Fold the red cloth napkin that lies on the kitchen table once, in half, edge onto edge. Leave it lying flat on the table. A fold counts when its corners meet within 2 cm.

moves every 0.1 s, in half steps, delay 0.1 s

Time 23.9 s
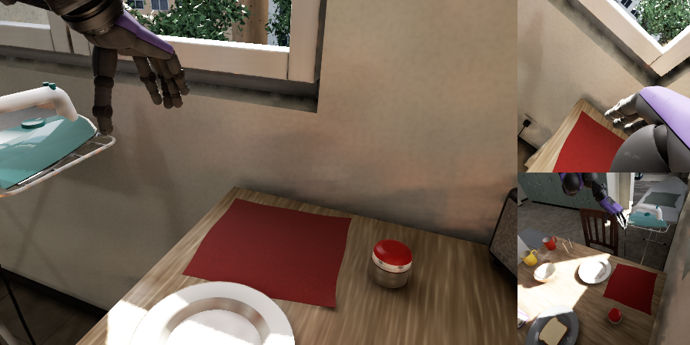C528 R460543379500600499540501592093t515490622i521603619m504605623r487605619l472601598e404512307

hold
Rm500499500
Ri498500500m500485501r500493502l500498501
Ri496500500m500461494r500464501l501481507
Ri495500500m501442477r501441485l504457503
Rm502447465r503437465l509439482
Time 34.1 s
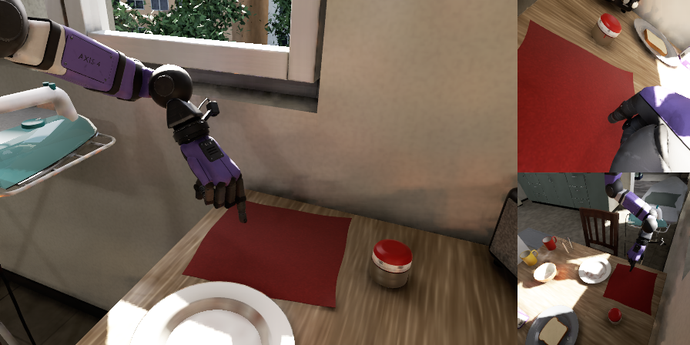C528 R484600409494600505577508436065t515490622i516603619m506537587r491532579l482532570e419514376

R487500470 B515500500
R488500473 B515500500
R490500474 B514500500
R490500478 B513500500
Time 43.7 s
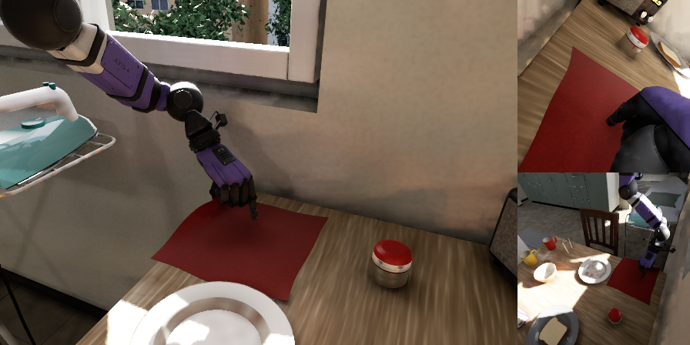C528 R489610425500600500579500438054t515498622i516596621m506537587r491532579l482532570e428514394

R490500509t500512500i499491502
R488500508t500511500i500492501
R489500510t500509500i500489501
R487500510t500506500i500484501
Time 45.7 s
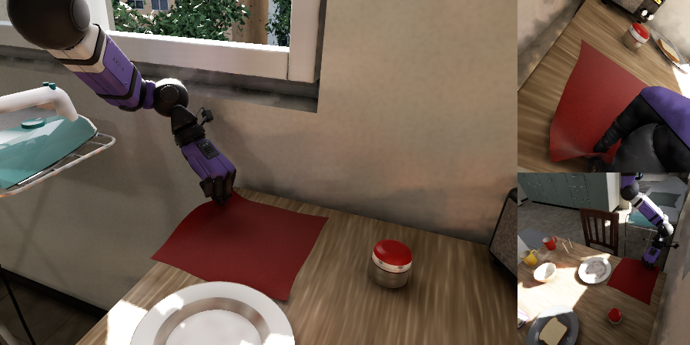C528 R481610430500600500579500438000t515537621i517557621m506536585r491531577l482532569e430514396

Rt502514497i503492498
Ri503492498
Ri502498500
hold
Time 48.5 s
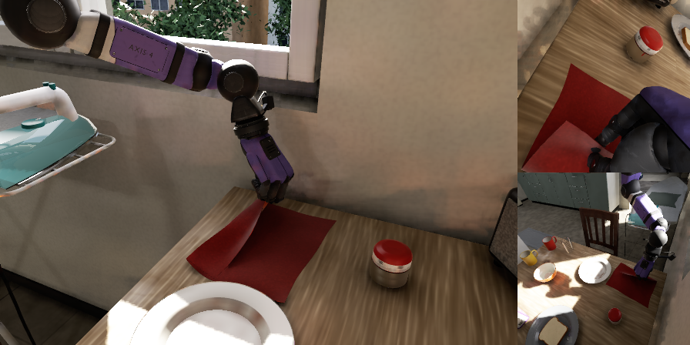C528 R505602419480597516574526438000t517542621i521556621m506537587r491531578l482532570e426514398

R500500500500500500500
hold
hold
hold
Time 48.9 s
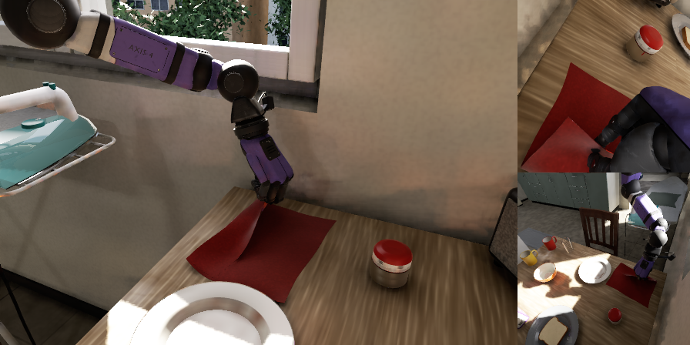C528 R505602419480597516574526438000t517542621i521556621m506537587r491531578l482532570e426514398

hold
hold
hold
hold
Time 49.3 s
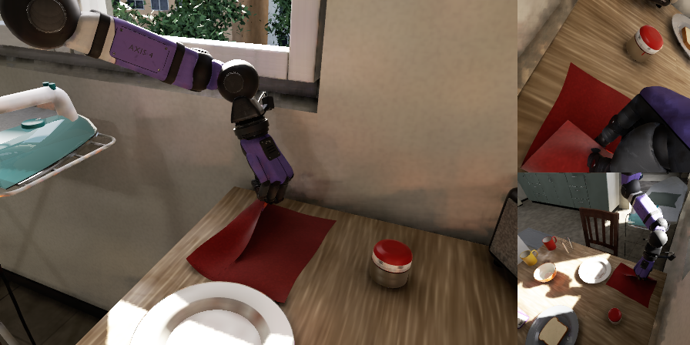C528 R505602419480597516574526438000t517542621i521556621m506537587r491531578l482532570e426514398

hold
hold
R514500493503502503500
R525500487506504507500
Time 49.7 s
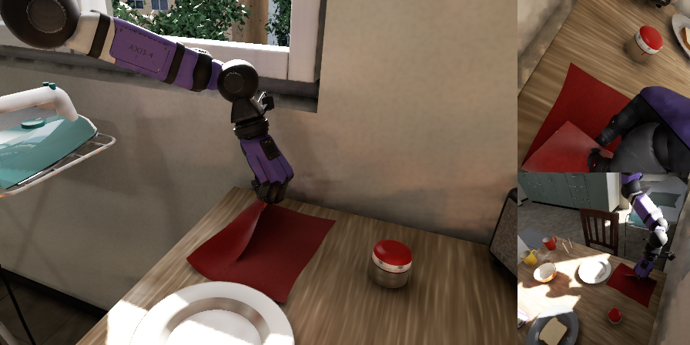C528 R505602419480597517574526438000t517542621i521556621m506537587r491531578l482532570e426514398

R536500483508504508500
R534502482508502508500
R534502482507500510500
R536502483508500508500
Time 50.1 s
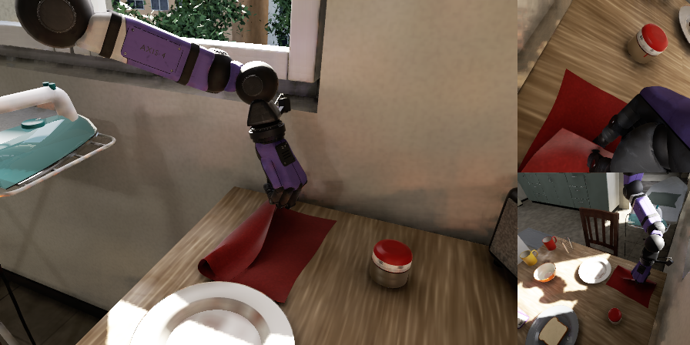C528 R511602416475594522571533438000t517542621i521556621m506537587r491531578l482532570e430514401

R536502483506500507500
R532504481504500506500
R533506484505500504500
R533510484505500504500
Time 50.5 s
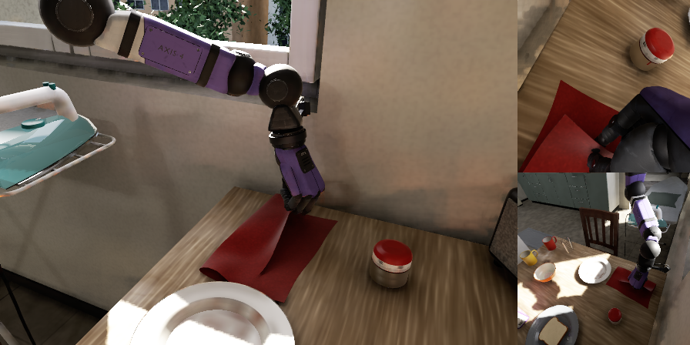C528 R519603413470592526569540440000t517542621i521556621m506537587r491531578l482532570e438514403

R534512482503500503500
R535512485
R533512484502500501500
R531512483
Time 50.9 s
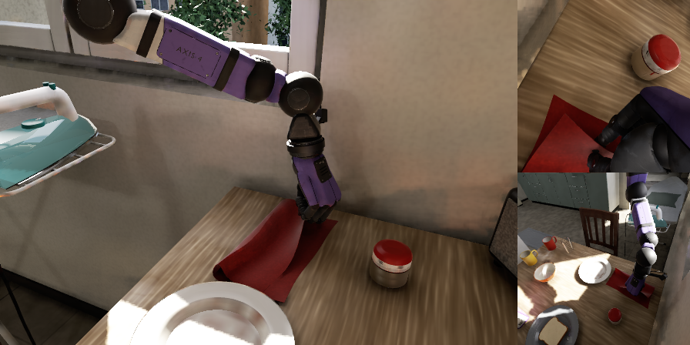C528 R525605410468591527569542441000t517542621i521556621m506537587r491531578l482532570e444513403

R534512482
R533514484
R532514486
R531514485
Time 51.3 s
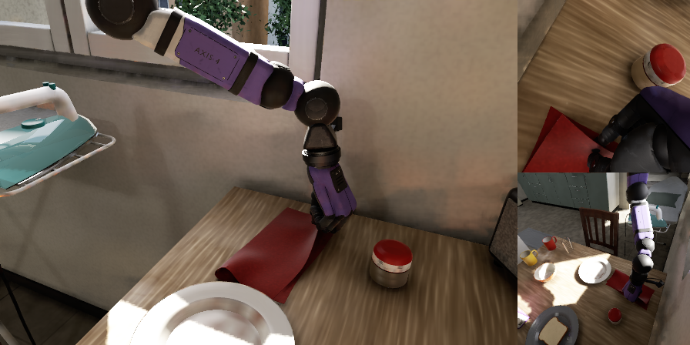C528 R531608407468590528568543441000t517542621i521556621m506537587r491531578l482532570e452512404

R527512492
R524508500
R519506511
R516506514
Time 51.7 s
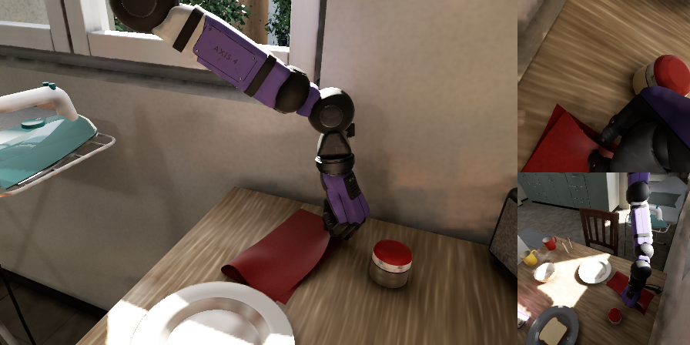C528 R537610406468591528569543441000t517542621i521556621m506537587r491531578l482532570e462509404

R510504511
hold
hold
hold
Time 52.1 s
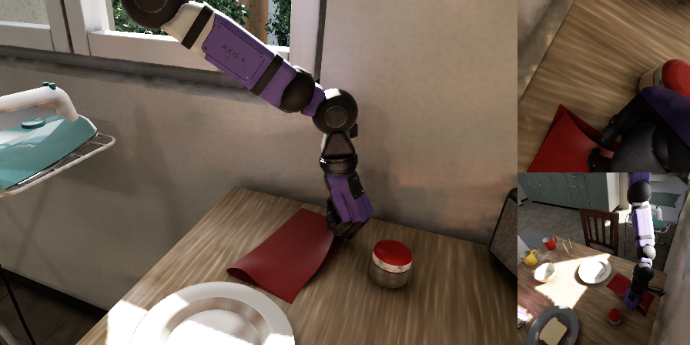C528 R538611407468591528569542441000t517542621i521556621m506537587r491531578l482532570e464508404

hold
hold
Rt498488501i494508501
R500498500t497477500i490519501
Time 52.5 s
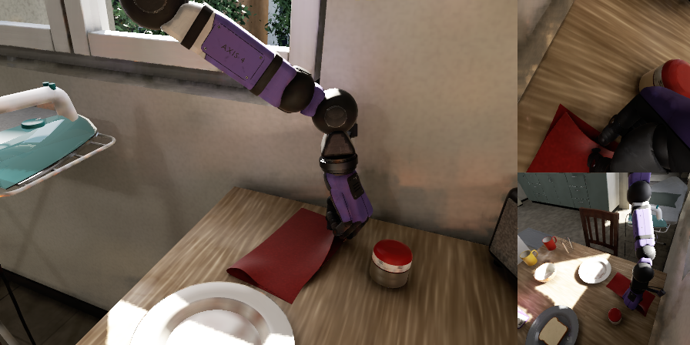C528 R538611407468591528569542441000t517542621i521556621m506537587r491531578l482532570e464508404

Rt497467499i491528500
Rt499480500i497518500
R500500500t500492500
Ri501509500
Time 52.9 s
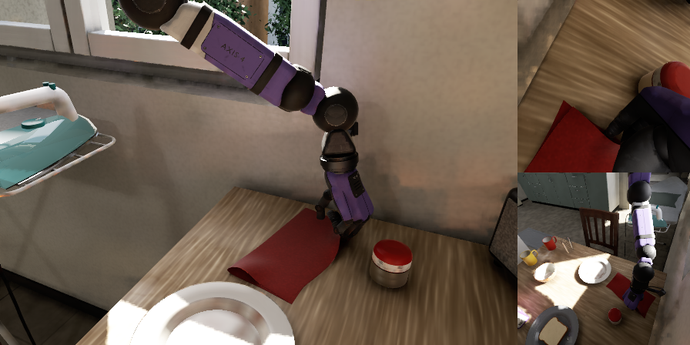C528 R539610407468591528569542441027t514514622i514574623m506537587r491531578l482532570e463508404

Ri501510500
R498500499
R498496499i500510499
R498488499i500510499
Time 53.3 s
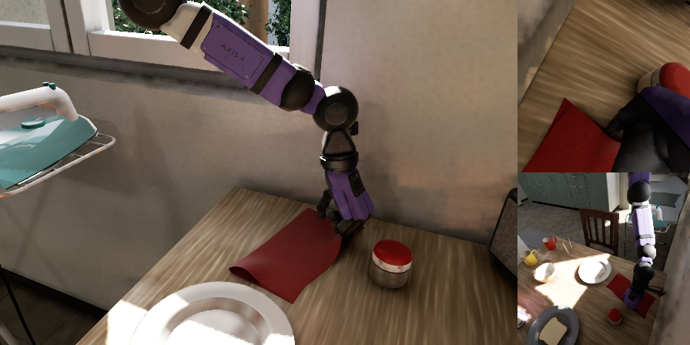C528 R539610407469591528569542441027t515515622i515578623m506537587r491531578l482532570e463508404

R498476499
R500458500i500499500
R497442501i500495501
R497424501i500494501
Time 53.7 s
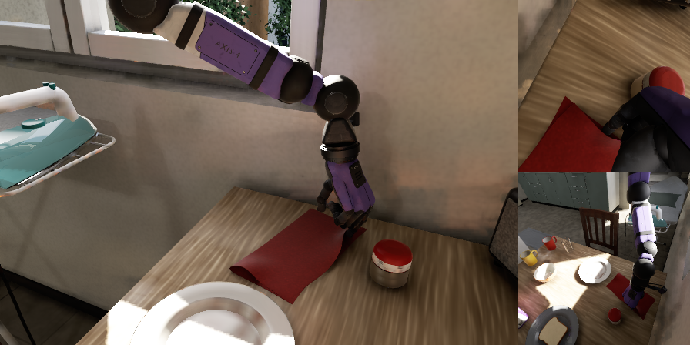C528 R538604407468591528569542441031t515515622i515585622m506537587r491531578l482532570e460510404

R495434502499500502500
R497464501
hold
R500500500
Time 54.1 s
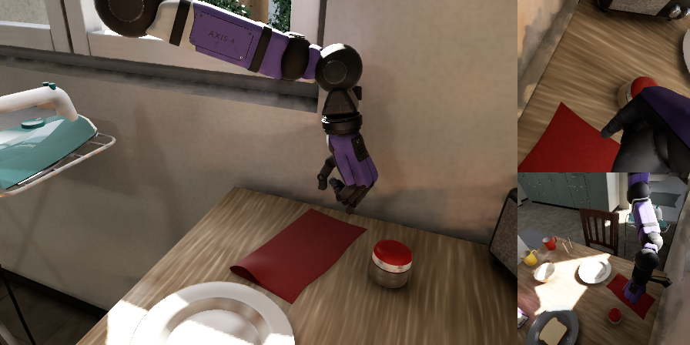C528 R538593407468591528568542441028t515515622i515580623m506537587r491531578l482532570e455511405

hold
hold
hold
hold
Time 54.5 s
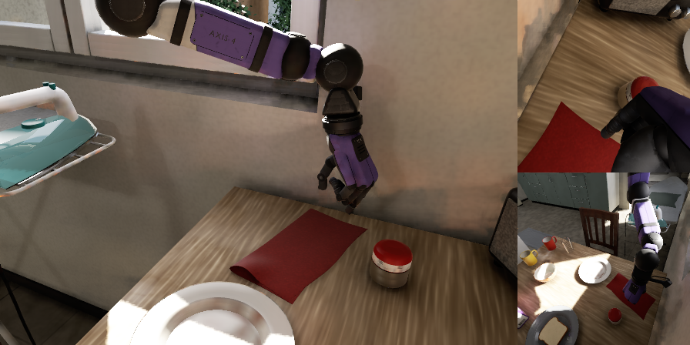C528 R538593408468591528568542441028t515515622i515580623m506537587r491531578l482532570e455511405

hold
hold
hold
hold
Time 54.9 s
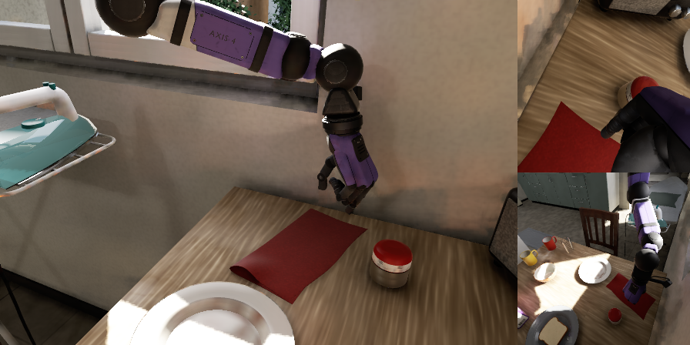C528 R538593408468591528568542441028t515515622i515580623m506537587r491531578l482532570e455511405

hold
hold
hold
hold
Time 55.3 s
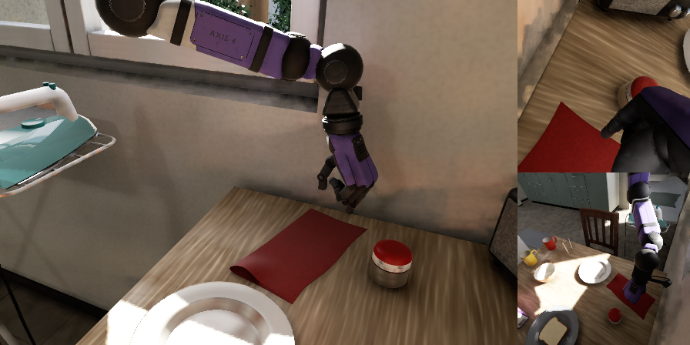C528 R538593408468591528568542441028t515515622i515580623m506537587r491531578l482532570e455511405

hold
hold
hold
hold
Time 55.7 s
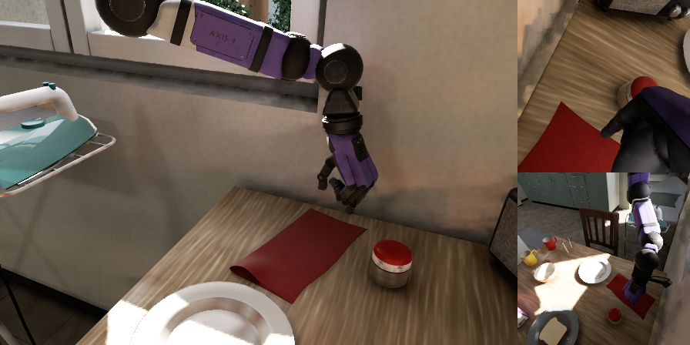C528 R538593408468591528568542441028t515515622i515580623m506537587r491531578l482532570e455511405

hold
hold
hold
hold
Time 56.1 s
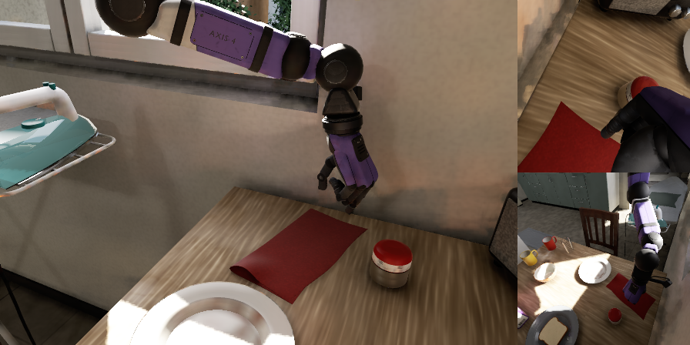C528 R538593408468591528568542441028t515515622i515580623m506537587r491531578l482532570e455511405

hold
hold
hold
hold
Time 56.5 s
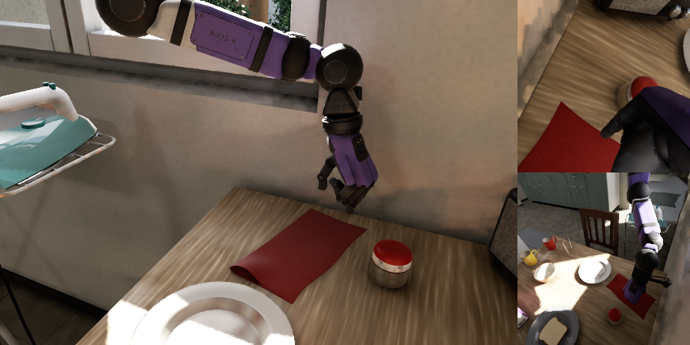C528 R538593408468591528568542441028t515515622i515580623m506537587r491531578l482532570e455511405

hold
hold
hold
hold
